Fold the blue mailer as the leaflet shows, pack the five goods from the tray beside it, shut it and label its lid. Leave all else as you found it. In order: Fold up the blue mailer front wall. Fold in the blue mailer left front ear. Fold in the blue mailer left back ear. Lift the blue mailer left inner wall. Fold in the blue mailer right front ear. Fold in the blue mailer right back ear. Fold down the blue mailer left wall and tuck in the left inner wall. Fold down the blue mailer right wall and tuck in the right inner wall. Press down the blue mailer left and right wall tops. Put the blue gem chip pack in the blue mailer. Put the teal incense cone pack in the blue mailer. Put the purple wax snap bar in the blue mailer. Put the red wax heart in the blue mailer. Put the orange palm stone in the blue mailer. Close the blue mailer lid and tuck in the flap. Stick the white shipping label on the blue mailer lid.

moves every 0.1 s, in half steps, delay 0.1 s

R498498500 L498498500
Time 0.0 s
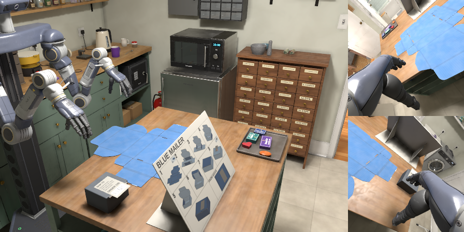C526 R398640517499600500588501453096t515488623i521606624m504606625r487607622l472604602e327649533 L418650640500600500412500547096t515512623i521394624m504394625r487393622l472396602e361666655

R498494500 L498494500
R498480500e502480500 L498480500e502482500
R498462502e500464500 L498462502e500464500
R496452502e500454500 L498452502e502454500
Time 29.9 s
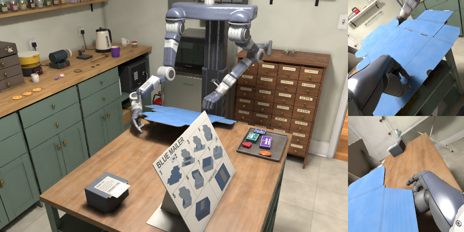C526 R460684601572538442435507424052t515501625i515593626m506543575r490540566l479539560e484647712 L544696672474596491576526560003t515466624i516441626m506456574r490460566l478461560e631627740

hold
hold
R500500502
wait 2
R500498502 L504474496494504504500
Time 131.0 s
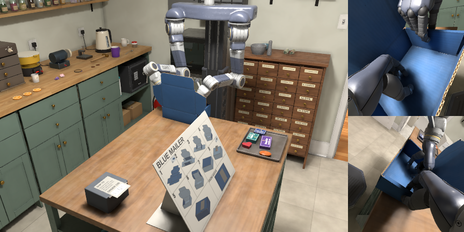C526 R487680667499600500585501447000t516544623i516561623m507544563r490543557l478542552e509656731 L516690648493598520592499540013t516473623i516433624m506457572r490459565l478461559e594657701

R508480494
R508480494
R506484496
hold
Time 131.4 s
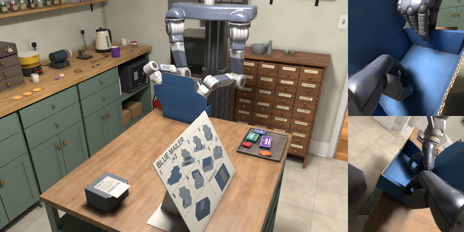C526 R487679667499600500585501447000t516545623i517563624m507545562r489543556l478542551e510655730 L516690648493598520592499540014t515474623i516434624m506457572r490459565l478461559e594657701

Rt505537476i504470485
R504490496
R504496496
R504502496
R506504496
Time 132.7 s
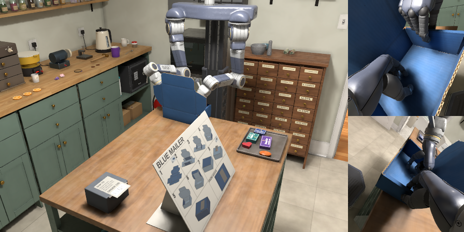C526 R487681667500600498585499447000t516545623i517563623m507545562r489543556l478542551e509655731 L516690648493598519592499540013t515473623i515433624m506457572r490459565l478461559e594657701

L504526504504502496500
hold
hold
R502524496 L508490502
R502516496 L510456498504504496500m500500501r500500501
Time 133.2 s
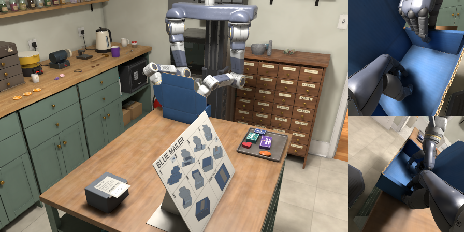C526 R488681667500600498585499447000t516545623i517562623m507545562r489543556l478542551e509656732 L516690648494598519592498540015t515474623i515431624m506457573r490459565l478461559e594657701

R502516496 L508430492500508500500
L512428492498512500500m500500502r500500501l500500501
R502516498502500502500 L518442490498522500500
L520456488496530502500
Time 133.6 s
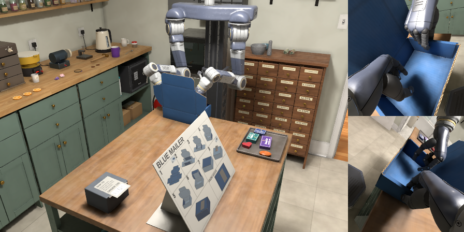C526 R487681667500600499585500447000t517545623i517562623m507545562r489543556l478542551e509656731 L519676647496598519594498533019t515477624i515429625m506457574r490459565l478461559e594658695

L522462484494534502500
L524466482492534502500
L524474482492534502500
L526482484494534502500
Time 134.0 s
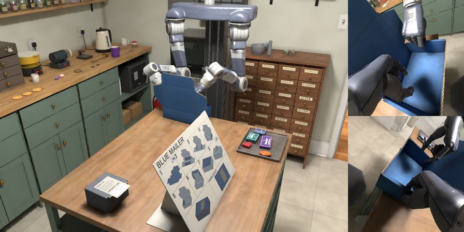C526 R487681667500600499585500447000t517545623i517562623m507545562r489543556l478542551e509656731 L524668644499599514600500508020t515477624i515429625m506457574r490459566l478461560e594657685

L526492484494534502500
L526500486494534502500e510494470
L528502486494534502500
L528502484492534502500
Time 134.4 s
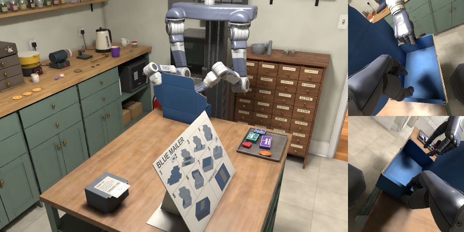C526 R487681667500600499585500447000t517545623i517562623m507545562r489543556l478542551e509656731 L530666640500600509598501482020t515477624i515429625m506457574r490459566l478461560e596656678

L528504484492534502500
L528508484494534502500
L526510482494532502500
L524514482494528500500
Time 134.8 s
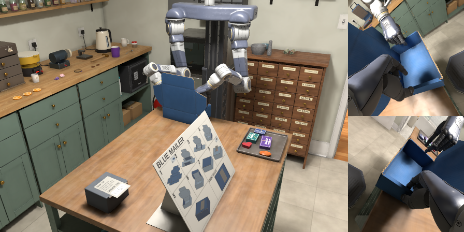C526 R487681667500600499585500447000t517545623i517562623m507545562r489543556l478542551e509656731 L536668636500600503589501455020t515477624i515429625m506457574r490459566l478461560e598654672

L516528488496518500500
L506542496498510500500
L502554502
L500554504
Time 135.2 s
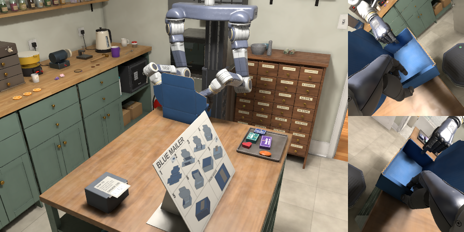C526 R487681667500600499585500447000t517545623i517562623m507545562r489543556l478542551e509656731 L539676635500600501584500446020t515477624i515429625m506457574r490459566l478461560e598655674

L500534504
L500512500
hold
hold
Lt500496500i500504500
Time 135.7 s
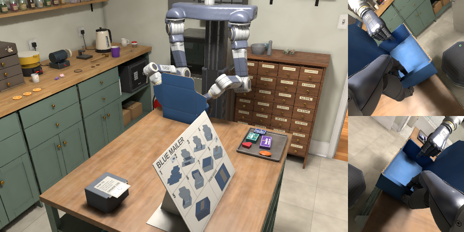C526 R487681667500600499585500447000t517545623i517562623m507545562r489543556l478542551e509656731 L538680635500600500584500446020t515477624i515429625m506457573r490459566l478461560e598655676

hold
Li500504500
Lt500497500i500504500
Lt500497500i500504500
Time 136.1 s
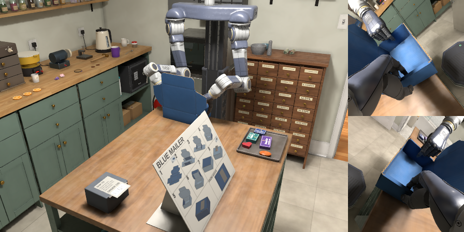C526 R487681667500600499585500447000t517545623i517562623m507545562r489543556l478542551e509656731 L538680635500600500584500446013t515473624i515433625m506457573r490459566l478461560e598655676

Li500505500
Lt500497500i500505500
Lt500497500i500505500
Lt500497500i500505500
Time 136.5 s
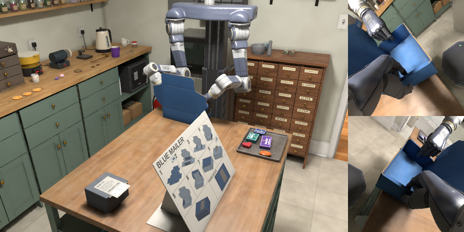C526 R487681667500600499585500447000t517545623i517562623m507545562r489543556l478542551e509656731 L538680635500600500584500446008t515470624i515438625m506457573r490459566l478461560e598655676

Lt500497500i500505500
Lt500497500i501505500
Lt500497500i501505500
Lt500496501i500501500
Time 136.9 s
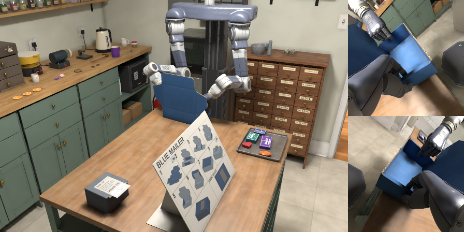C526 R488681667500600499585500447000t517545623i517562623m507545562r489543556l478542551e509656731 L538680635500600500584500446002t515466624i516443626m506457573r490459566l478461560e598655676

Lt500496500
Lt500499500i500504499
Lt501485494i503520493m500500499r500500499l501500499
Lt504470486i507534483m500500497r500500497l501500497
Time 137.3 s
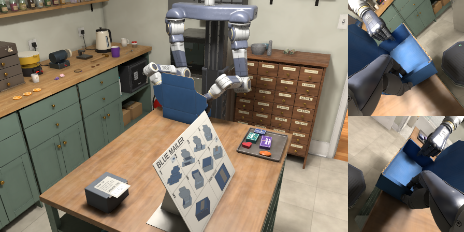C526 R488681667500600499585500447000t517545623i517562623m507545562r489543556l478542551e509656731 L538680635500600500584500446000t515465624i516444626m506457573r490459566l478461560e598655676

Lt505461477i509541473
Lm500500497r500500497
Lt505461478i509541473m500500497r500500497l501500498
Lm500500497l501500498
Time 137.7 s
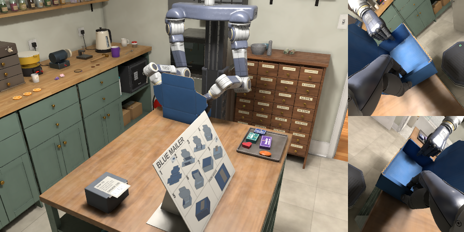C526 R488681667500600499585500447000t517545623i517562623m507545562r489543556l478542551e509656731 L538680635500600501584500446000t515463623i516445626m506457570r490460562l479461557e598655676

Lm500500497r500500497l500500498
Lm500500497r500500497l500500498
R504510494 L502500498
R510498486 L506498494m500500497r499499497l500499498
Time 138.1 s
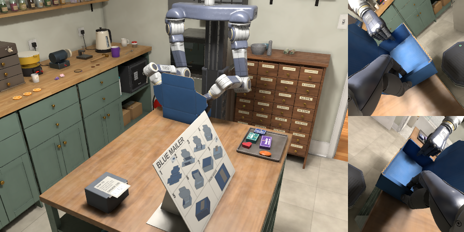C526 R488681666499600499585500447000t517545623i517562623m507545562r489543556l478542551e509656731 L538680635500600501585500447000t515463624i516446626m506456566r491460559l479461554e598655676

R520492472502498500500 L514498480500498500500
R531492457500496500500 L527498466500496500500
R537492445498494500500 L535496459500496500500m500499499r500499499l500499499
R539494439498494500500e519480450 L537496453500496500500
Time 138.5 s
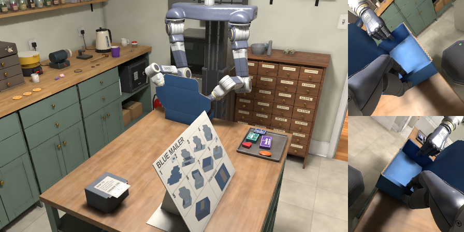C526 R492680659499600500586501448000t516544623i517562623m507545562r489543556l478542551e510655726 L543680629501600501586500449000t515463624i516446626m506456564r490459557l478460552e599655674

R537496437500494500500e519476448 L537498449498496500500
R535500433e513476448 L537500445498496500500m500499499r500498499l500499499
R531500435498496500500e511476452 L535500445500496500500
R531498439498494500500 L535500449500496500500
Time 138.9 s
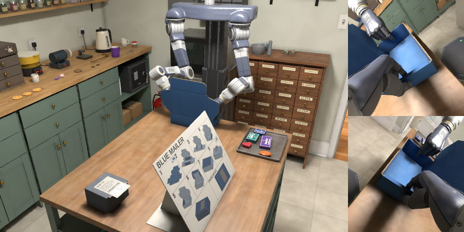C526 R500680643499600501588501452000t516545623i517562623m507545562r489543556l478542551e514649713 L552680616500600501588500452000t515463624i516446626m506455563r490457556l478458551e602651666

R529498446 L533502457498496500500
R527502458498498500500 L529504464
R520504474498498500500 L520502476498498500500
R510502490
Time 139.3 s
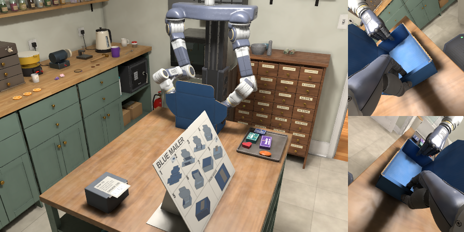C526 R505680634499600500589501454000t516545623i517562623m507545562r489543556l478542551e515646708 L558680608500600501589500454000t515463624i516446626m506455563r490457556l478458551e604649661

L500504500
hold
hold
L500498502500500500500
hold
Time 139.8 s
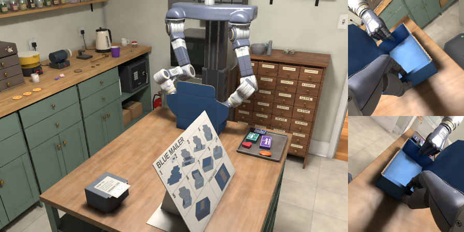C526 R505681633499600500589501454000t516545623i517562623m507545562r489543556l478542551e515645707 L559680607500600500589500454000t515463624i516446626m506455563r490457556l478458551e604648661

hold
L498500504
hold
Rt503527486i502478491 Lt504471487i506531484
R500498502t501508497i501493498 Lt501491497i502510497
Rt500499500i501501500 Lt500501500i500499500
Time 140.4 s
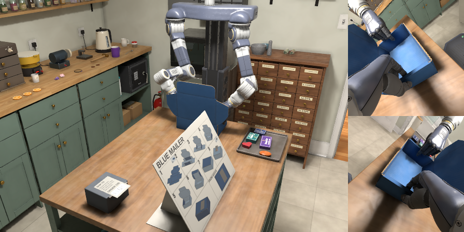C526 R506681633499600500589501454000t516545623i516562623m507545562r489543556l478542551e515645707 L559680607500600500589501454000t515463624i516446626m506455563r490457556l478458551e604648661

Rt501498500i501502500 Lt500502500i500497500
Rt501498499i501503500 Lt500502499i499496499
Rt500496500i500504501m500500501 Lt500503499i499495499m500500501
Rt500480500i500512501m500499505r500498504l501498503 Lt500512500i499486499m500500502r500501502l500500503
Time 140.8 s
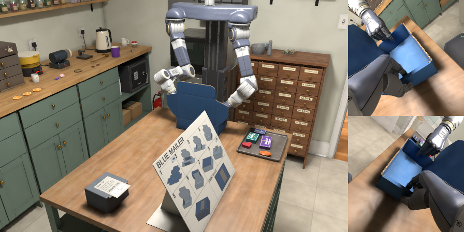C526 R506681633499600500589501454000t516541623i517565624m507545562r489543556l478542551e515645707 L559681607500600501589501454003t515467624i516443625m506455562r490457556l478458551e604648661

Rt499479501i499511502m500499506r500499504l501498506 Lt500515500i499485500m500503505r500502506l501502505
Rt499485501i498506501m499500506r501497505l500499504 Lt500509501m500502508r500502504l501503506
Ri498499500m499500506r500499506l500500502 Lm500500506r500502506l500501503
Ri499496500m500499505l500500502 Li500499500m500499506r500501505l500500502
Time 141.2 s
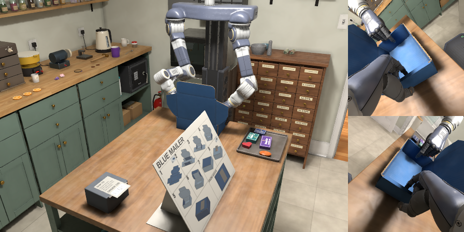C526 R506680633499600500589501454024t515521624i515576625m506545569r490540561l478540556e515645707 L559681607500600501589500454022t515480624i515428625m506457569r490459560l478460556e604648661

Rm500499504 Lm500500504r500501505l500500502
Rm500500502r500500502 Lr500500502
Rm500500502l500500502 Lm500500503r500500501
R500492502 L500492502l501500501
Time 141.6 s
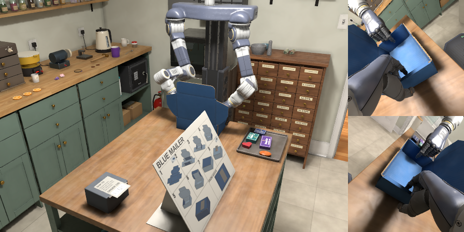C526 R506680633499600500589501454022t515521625i515573625m506543573r490540565l478540557e515645707 L559680607500600500589500454022t515479624i515427625m507457572r490460565l478460558e604648661

R502464502m500500502 L502458500m499499503
R500436504l501500501 L504428500500496498500
R486432514498506500500 L508428502500488498500m499500500l500501501e514488484
R464444527498514498500 L510444504500480500500m500500499e524490494
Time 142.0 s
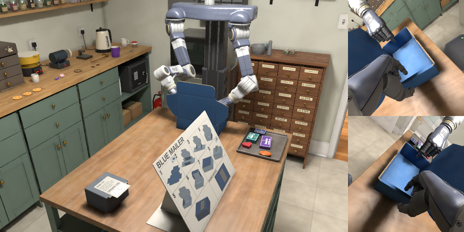C526 R506673633499600500589501454022t515521625i515573625m506543575r490540566l478539559e516644705 L559672606500600500589500455022t515479624i515427625m506456575r490460566l479460559e604647658

R441462543498520498500m500500499 L510462506500470500500e530496507
R425476553496524498500 L508472506500464500500e522504516
R417486557496528496500 L508476506500464500500
R417488555496530496500 L508476506500462500500
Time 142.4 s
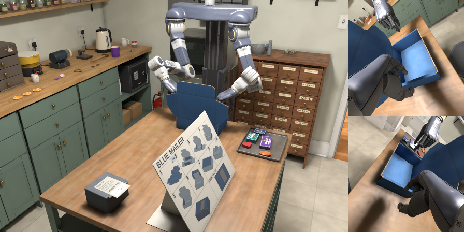C526 R494664641500600497581498442022t515521625i515573625m506543574r490540566l479539560e514645707 L562663607500600500597500475022t515479624i515427625m506456574r490460566l479461560e610646660

R419488555498530498500e484506508 L510478506500462500500
R421486557498528498500e486504502 L512478506500462500500
R421484559496528498500e480504500 L510478508500462500500
R419484561496530498500e466510507 L508478514500462500500
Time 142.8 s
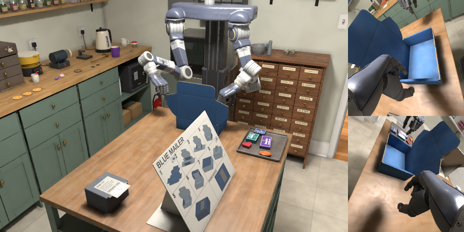C526 R474661654502600493564494424022t515521625i515573625m506543574r490540566l479539560e509648710 L564658608500600501600500507022t515479624i515427625m506456574r490460566l479461560e609650667

R417486561496530498500e450516523 L506478518500462500500
R417490561496530498500e441520535 L504478522500462500500
R417492561496530498500e443516535 L504480526500464500500
R417492563496528498500e448512529 L506482528500464500500
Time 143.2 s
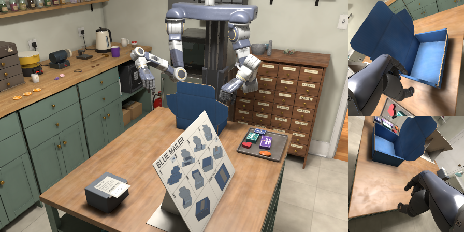C526 R456658667502599490545490411022t515521625i515573625m506543574r490540566l479539560e498652716 L565653612500600501593500536022t515479624i515427625m506456574r490460566l479461560e606653673

R417488559496528498500e446506525 L508484528500462500500
R415486557496530496500e446502519 L506486528500462500500
R417484555496530498500e448498515 L504484526500462498500
R419484557496530498500e452496513 L504482526500462498500
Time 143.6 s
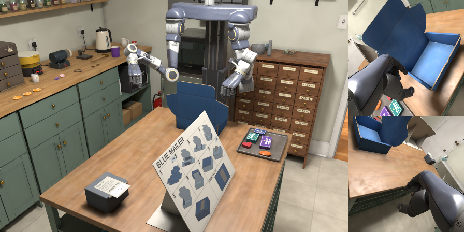C526 R440656678502599487527487405022t515521625i515573625m506543574r490540566l479539560e489652720 L566650617499600500582501558022t515479624i515427625m506456574r490460566l479461560e603655679

R421484559496530498500e452492511 L506484528500464500500
R429486555496526498500e458490507 L505484530500464500500
R457490535498516500500e474494504 L506484528500462500500
L506486522500466500500
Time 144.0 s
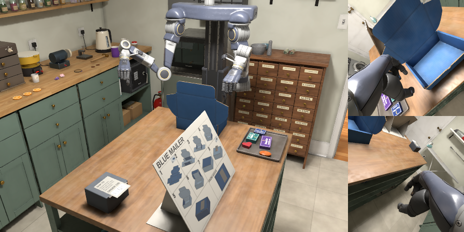C526 R423653690501599483505483402022t515521625i515573625m506543574r490540566l479539560e478651722 L567647623499600500562500579022t515479624i515427625m506456574r490460566l479461560e600657685

L506492512500480500500
L504498504
hold
hold
